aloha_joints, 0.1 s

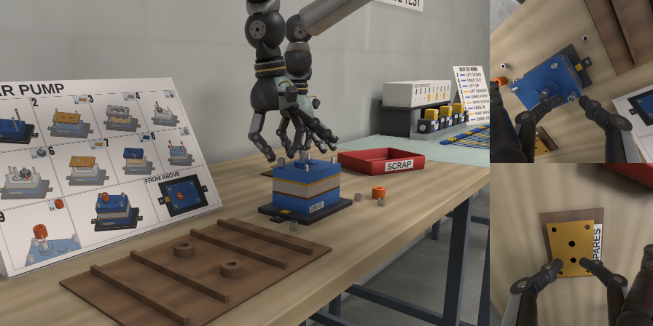R joints 83 19 -124 53 -56 15 -48, 644 -237 70, 0 1 -100, -100 1 0, 24, tips 0 -22 145, 23 103 129, 0 20 147, -23 102 129. L joints 87 19 -114 93 -62 3 39, 477 53 123, -10 -9 -99, 56 82 -13, 22, tips 0 21 145, 23 -103 129, 0 -19 146, -23 -103 129. Torso joints 926. Base. Camera -32 737 287, 65 -73 -21, -75 -66 -1
[1.522, 0.328, -1.987, 1.629, -1.078, 0.046, 0.689, 0.18, 0.000, 0.021, 0.145, 0.023, -0.103, 0.129, 0.000, -0.019, 0.146, -0.023, -0.103, 0.129, 1.451, 0.326, -2.164, 0.926, -0.974, 0.267, -0.844, 0.19, 0.000, -0.022, 0.145, 0.023, 0.103, 0.129, 0.000, 0.020, 0.147, -0.023, 0.102, 0.129, 0.926, 0.000, 0.000, 0.000]

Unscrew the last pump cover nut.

[1.566, 0.297, -2.065, 1.624, -1.013, 0.089, 0.234, 0.18, 0.000, 0.021, 0.145, 0.023, -0.102, 0.129, 0.000, -0.019, 0.146, -0.023, -0.103, 0.129, 1.443, 0.321, -2.166, 0.914, -0.969, 0.270, -0.847, 0.19, 0.000, -0.023, 0.145, 0.023, 0.103, 0.129, 0.000, 0.020, 0.146, -0.023, 0.102, 0.129, 0.929, 0.000, 0.000, 0.000]
